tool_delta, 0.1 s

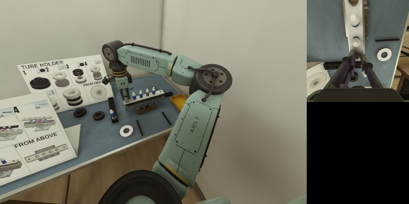R -151 373 430, 0 100 0, 34 0 -94, 15. Base. Head -16 43. Camera 494, 0 68 73, 100 0 0

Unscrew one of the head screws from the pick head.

R500500500500500497500
